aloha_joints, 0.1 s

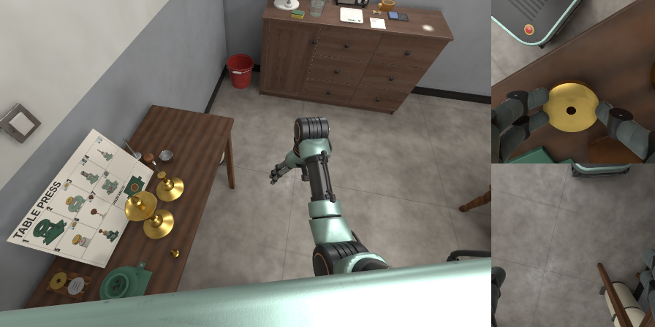R joints 13 -5 94 -5 -107 -90, 482 -207 1017, 0 0 -100, 0 100 0, 126, tips 0 -75 146, 12 74 147, -12 74 147. L joints -54 19 100 13 -43 -45, 60 338 815, 5 2 -100, -63 77 -2, 42, tips 0 29 145, 12 -30 146, -12 -30 146. Torso joints 945. Base. Camera 121 -6 1693, 54 -5 -84, -10 -100 0
[-0.941, 0.325, 1.740, 0.227, -0.742, -0.781, 0.34, 0.000, 0.029, 0.145, 0.012, -0.030, 0.146, -0.012, -0.030, 0.146, 0.226, -0.091, 1.636, -0.093, -1.863, -1.577, 1.00, 0.000, -0.075, 0.146, 0.012, 0.074, 0.147, -0.012, 0.074, 0.147, 0.945, 0.000, 0.000, 0.000]

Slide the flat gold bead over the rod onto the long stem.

[-0.994, 0.359, 1.831, 0.222, -0.777, -0.733, 0.22, 0.000, 0.004, 0.136, 0.012, -0.009, 0.140, -0.012, -0.008, 0.140, 0.226, -0.091, 1.636, -0.092, -1.863, -1.577, 1.00, 0.000, -0.075, 0.146, 0.012, 0.074, 0.147, -0.012, 0.074, 0.147, 0.945, 0.000, 0.000, 0.000]
